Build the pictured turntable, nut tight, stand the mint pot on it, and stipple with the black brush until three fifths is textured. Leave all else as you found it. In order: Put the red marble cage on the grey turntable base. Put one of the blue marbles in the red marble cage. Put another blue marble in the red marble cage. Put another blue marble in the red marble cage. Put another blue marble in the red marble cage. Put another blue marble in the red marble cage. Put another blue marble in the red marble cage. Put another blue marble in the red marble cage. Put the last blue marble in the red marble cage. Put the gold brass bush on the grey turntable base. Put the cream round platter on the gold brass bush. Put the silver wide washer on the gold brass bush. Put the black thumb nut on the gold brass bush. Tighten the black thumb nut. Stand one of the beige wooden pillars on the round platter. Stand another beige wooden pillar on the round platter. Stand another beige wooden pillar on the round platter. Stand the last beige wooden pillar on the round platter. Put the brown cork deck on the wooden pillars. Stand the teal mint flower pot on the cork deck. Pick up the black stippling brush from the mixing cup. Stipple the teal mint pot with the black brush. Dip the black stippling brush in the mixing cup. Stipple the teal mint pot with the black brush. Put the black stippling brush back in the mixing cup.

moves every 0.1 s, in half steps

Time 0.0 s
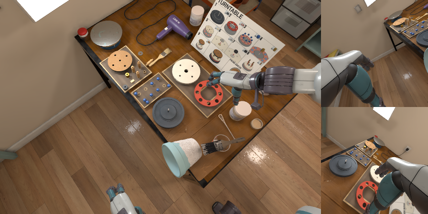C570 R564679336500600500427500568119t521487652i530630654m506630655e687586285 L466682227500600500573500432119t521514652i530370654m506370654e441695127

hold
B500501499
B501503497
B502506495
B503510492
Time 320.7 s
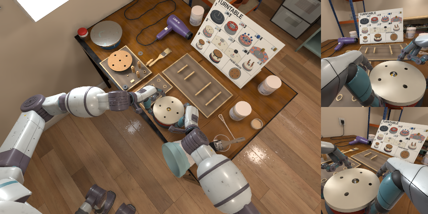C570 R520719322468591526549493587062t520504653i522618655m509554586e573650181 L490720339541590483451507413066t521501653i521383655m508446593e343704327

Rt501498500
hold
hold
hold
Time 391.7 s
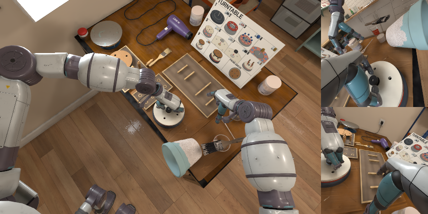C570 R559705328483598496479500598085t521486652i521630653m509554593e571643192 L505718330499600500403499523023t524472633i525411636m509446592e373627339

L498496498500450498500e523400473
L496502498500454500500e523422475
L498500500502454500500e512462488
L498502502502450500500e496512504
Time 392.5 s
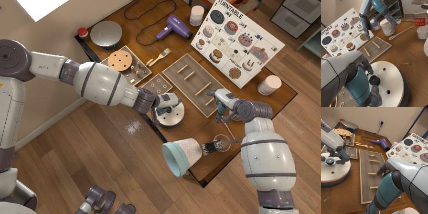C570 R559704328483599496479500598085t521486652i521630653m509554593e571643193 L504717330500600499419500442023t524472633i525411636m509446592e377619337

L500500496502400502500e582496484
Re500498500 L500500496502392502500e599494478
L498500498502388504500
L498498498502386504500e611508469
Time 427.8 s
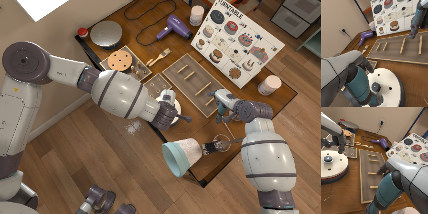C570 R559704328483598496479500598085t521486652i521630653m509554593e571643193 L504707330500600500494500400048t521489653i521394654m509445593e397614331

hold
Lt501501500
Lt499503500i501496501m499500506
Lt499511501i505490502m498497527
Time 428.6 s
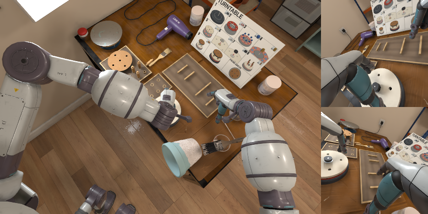C570 R559704328483598496479500598085t521486652i521630653m509554593e571643193 L504707330500600500494500400107t521511652i530377656m508388655e397614331

Lm501481500
hold
Lt500497501i501498499m500498500
Lt500498501i501496499m500500499
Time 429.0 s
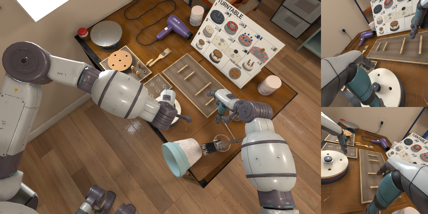C570 R559704328483598496479500598085t521486652i521630653m509554593e571643193 L504707330500600500494500400118t522513652i533377656m509371655e397614331

Lt500496501i501497499
L498500500i501498499m500502500
Lt500494502i500499500
L496502500t500498501m500502501
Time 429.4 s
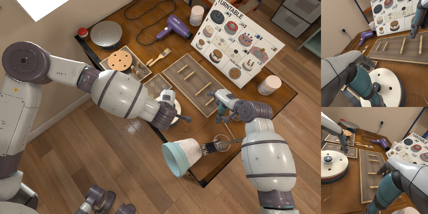C570 R559704328483598496479500598085t521486652i521630653m509554593e571643193 L504707330500600500494500400114t522508653i534374655m509374654e397614331

L496502500t500496500i500503500m500504500
L496502500t500495500i500508500m500507500
L496502500t500492500i500510500m500510500
L494502500t500490500i500510500m500510500
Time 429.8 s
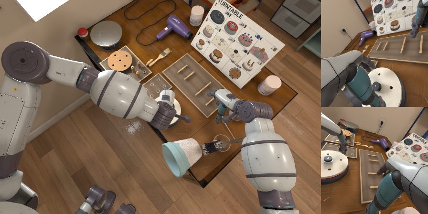C570 R559704328483598496479500598085t521486652i521630653m509554593e571643193 L503707330500600500494500400098t522501654i533383655m509382655e396614331

L494504500t500490500i500510500m500511500
Lt500491500i500510500m500511500
L496504500t500498500i500501500m500502500
L494502500t500489500i500504500m500505499
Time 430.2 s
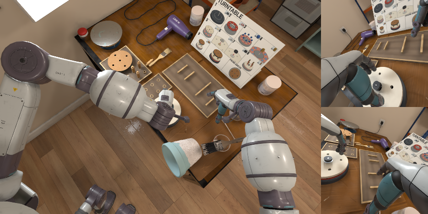C570 R559704328483598496479500598085t521486652i521630653m509554593e571643193 L502708330500600500494500400081t522493654i533391655m509391655e396614332

L494504498t499501500i500501500m500502500
L496504498t499498499i500506499m500506500
L496508498t500498499i500507499m500508500
L496514500t500493500i500510500m500510500e502502500
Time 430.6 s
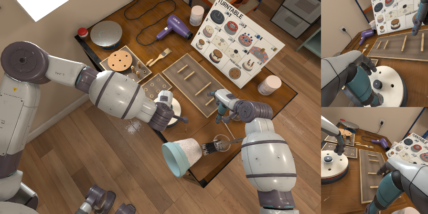C570 R559704328483598496479500598085t521486652i521630653m509554593e571643193 L501709329500600500494500400069t521488653i533398654m509399654e395614332

L498520500t500490500i500510500m500511500
L500520498t500489500i500505500m500505500
L502518498t500491500i500505500m500505500
L500512500t500497500i500504500m500503500
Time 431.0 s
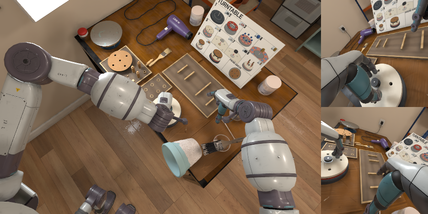C570 R559704328483599496479500598085t521486652i521630653m509554593e571643193 L501712329500600500494500400051t521478653i533405654m509406654e396616332

L500508502t500497500
Lt500496499m500503499
Lt500501500m500501500
Lt500498500m500501500
Lt501491498i500505499m500504499
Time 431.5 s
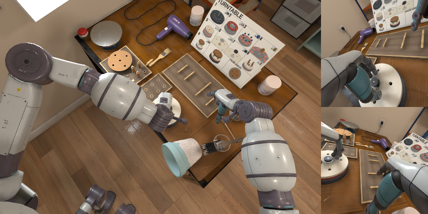C570 R559704328483599496479500598085t521486652i521630653m509554593e571643193 L501713329500600500494500400045t521475653i533409654m509410654e396617332

Lt500499500i501500500m501500500
Lt500500501i500501500m500501500
L498502500t499504501i500498501m500498501
L498504500t500496500i500502500m500502500
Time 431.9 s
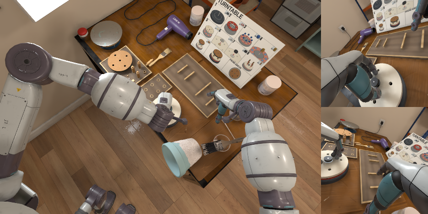C570 R559704328483598496479500598085t521486652i521630653m509554593e571643193 L501714329500600500494500400042t521473653i534410655m509411654e396617332

Lt500498500i500501500m500501500
Lt500495500i500505500m500504500
Lt500496500m500504500
Lt500496500i500504500m500504500
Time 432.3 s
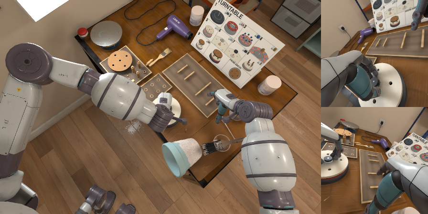C570 R559704328483598496479500598085t521486652i521630653m509554593e571643193 L501714329500600500494500400034t522469653i534414655m509414654e396617332

Lt500496500i500505500m500504500
Lt500496500i500505500m500504500
Lt500496500i500505500m500504500
Lt500496500i500505500m500504500
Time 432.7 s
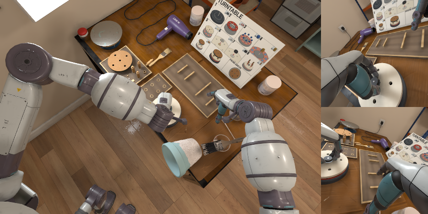C570 R559704328483598496479500598085t521486652i521630653m509554593e571643193 L501714329500600500494500400024t522464653i534420655m509419654e396617332

Lt500501500i500505500m500499500
Lt500499500i500501500m500501500
Lt500490497i499503498m500504498
Lt501483496i499506498m499508498
Lt501487496i499505498m500506498
Lt501486496i499506498m500506498
hold
L500500500500504500500
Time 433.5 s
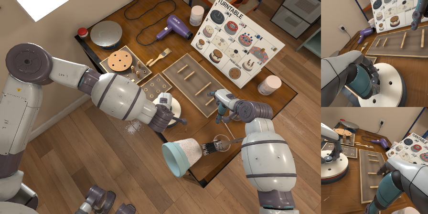C570 R559704328483598496479500598085t521486652i521630653m509554593e571643193 L501714329500600500494500400020t522462653i534422654m509420654e396617332

L500500500500512500500
L498498500500520500500e478492505
L498498500500528500500i499507498m499507497
L500498500500536500500t500484495i499508498
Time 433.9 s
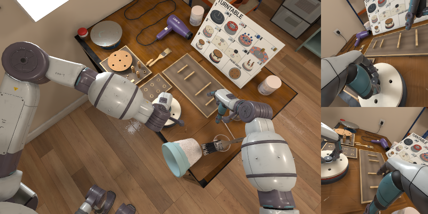C570 R560704328483599496479500598085t521486652i521630653m509554593e571642193 L500714329499600500482500402020t524462653i534422654m509420654e393616333

L500500500500540498500t499482494i499509498m500508497e458498509
L500498502498542498500t498481494m500509497
L500498502498542500500
L500498502500542500500t496482494m500508497
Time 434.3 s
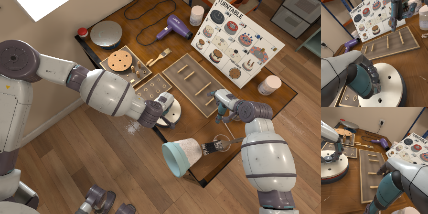C570 R560704328483599496479500598085t521486652i521630653m509554593e571643192 L500714329499600500455500410019t526461653i534423654m508421654e385616335

L500498500500542498500e458500507
L498498500500540498500t494481494
L498498502498538498500
L500498502498530498500t493482494
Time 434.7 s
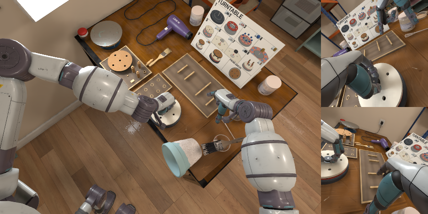C570 R559704328483599496479500598085t521486652i521630653m509554593e571643193 L500714329499600501433500426018t527461653i534423654m508422654e378617336

L500500502498524498500
L502500500500514500500
Lt491482494
hold
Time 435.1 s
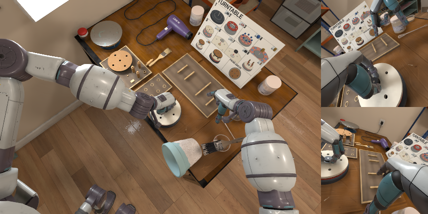C570 R559704328483599496479500598085t521486652i521630653m509554593e571643193 L500714329500600500426500433018t527461653i534423654m508421654e375618337

L500500502
hold
Lt493476491i498510497m500511496
Lt493474490i498511496m500512495
L500500502500504500500t493473490e496494500
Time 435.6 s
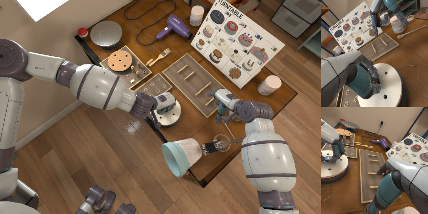C570 R560704328483598496479500598085t521486652i521630653m509554593e571643192 L501714329500600500426500433017t524460652i533424654m508421654e375618337

L500500504500514500500
L498500504500522500500t494476491m500513495
L498500504498526500500
L498500504498526500500t502474490i498512496
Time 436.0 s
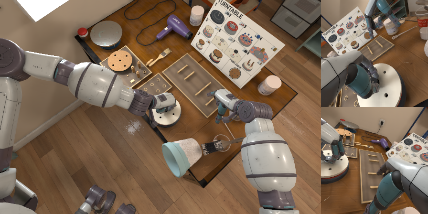C570 R559704328483598496479500598085t521486652i521630653m509554593e571643193 L500714329500600500417500444013t522458652i533425653m509423653e373618337

L500500504500524500500e486496500
L500500504500518498500
L500498502500510498500
hold
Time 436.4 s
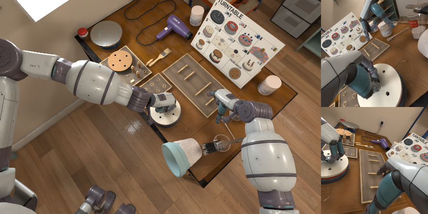C570 R559704328483599496479500598085t521486652i521630653m509554593e571642193 L500714329500600500412500453012t526457652i534425654m509424653e371617337

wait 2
Lt498485495i499508498m500506498
Lt500497500i500501500m500501500
Lt500501500i500499500m500499500
hold
Lt499500499i500499499m500499499
Li500499500m500499500
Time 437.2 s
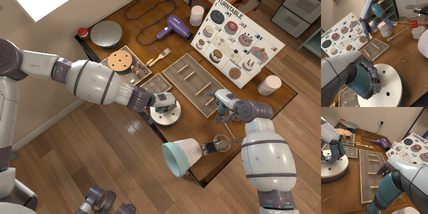C570 R560704328483598496479500598085t521486652i521630653m509554593e571642193 L500714330500600500412501453017t526460652i534423654m509422653e371617337

Lt499503500i500496500m500496500
Lt497510501i500491501m500490501
Lt495515501i500490501m500488501
Lt496512501m500492501
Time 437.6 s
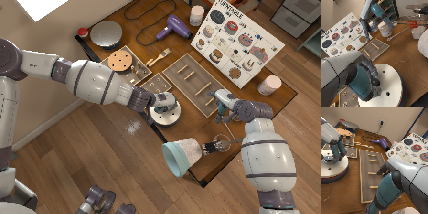C570 R559704328483599496479500598085t521486652i521630653m509554593e571642193 L500714330501600500412501453038t523471653i534414655m509412654e370617337

Lt498505500i500496500
Lt499500500
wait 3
L498504500
L498508500
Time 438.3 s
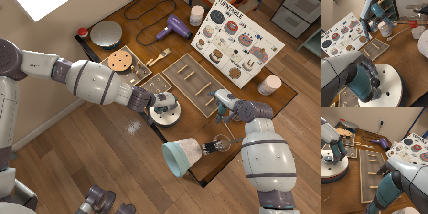C570 R559704328483598496479500598085t521486652i521630653m509554593e571642193 L500714330500600500412501453042t522473653i534411654m509410654e370617337

hold
hold
hold
Lt500498500i500501500m500501500
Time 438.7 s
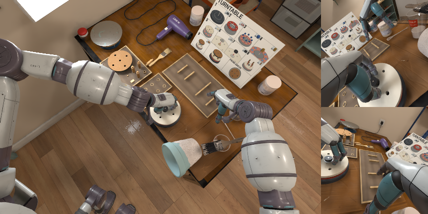C570 R559704328483599496479500598085t521486652i521630653m509554593e571642193 L500715330500600500412500453042t522473653i534411654m509410654e370618337

Lt500495500i500505500m500504500
hold
L500502502t500495500i500505500m500504500
Lt500496500i500505500m500504500
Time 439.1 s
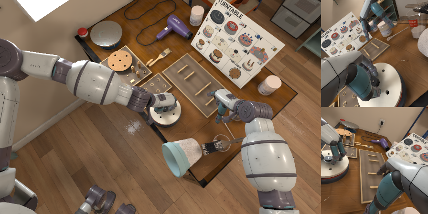C570 R559704328483599496479500598085t521486652i521630653m509554593e571642193 L500715330500600500412500453033t522469653i534416654m509415654e370618337

Lt500496500i500505500m500504500
L500502500t499495500i500505500m500504500
Lt499495500i500505500m500504500
L500502500500500500500t500495500i500505500m500504500
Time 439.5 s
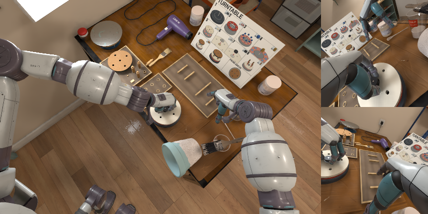C570 R559704328483599496479500598085t521486652i521630653m509554593e571642193 L500714330500600500412500453024t521465654i534422655m509419654e370618337

Lt500495500i499500500m500499500
Lt500499500i499501500m501500500
Lt501487496i499507498m500506498
Lt502476492i498514496m500512496
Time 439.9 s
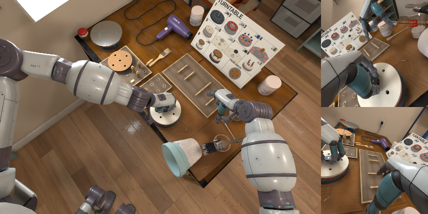C570 R559704328483599496479500598085t521486652i521630653m509554593e571642193 L500714330500600500412500453019t522462653i534423655m509420654e370618337

Lt503468488i497518494m499516494
L500502502500502500500t504467488i497516494m499515494
L500502500500506500500
L502504502500512500500
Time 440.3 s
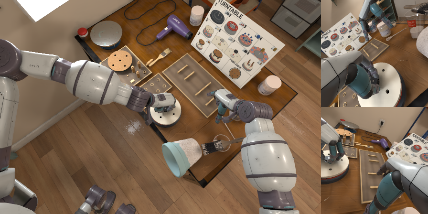C570 R559704328483599496479500598085t521486652i521630653m509554593e570642193 L500714329501600500410501456017t522461653i533426654m508420655e370618337

L502504502500518500500
L502504502498522502500t503469488e498492498
L502502502498526502500
L502502502498530500500
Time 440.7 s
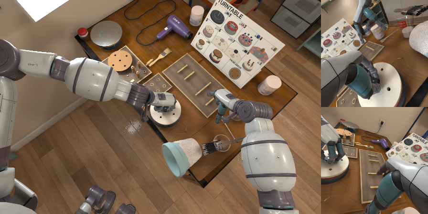C570 R559704328483599496479500598085t521486652i521630653m509554593e571643193 L500714330500600501405500470016t525460653i533426654m508421654e369617337

L502502500498530500500
L502502500498530500500
L502504500500530500500i498515495m500515494e498508502
L500504500500526500500
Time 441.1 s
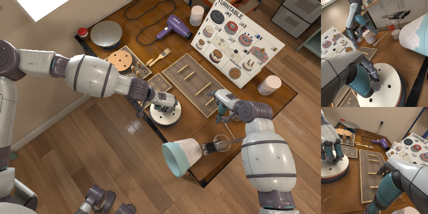C570 R559704328483599496479500598085t521486652i521630653m509554593e571643193 L500714329500600501400500491011t528456652i534429653m508420655e368618338

L500504502498516500500
Lm500517493
L500508506m501519492
L500510508500500502500t497481492i498508497m500517492
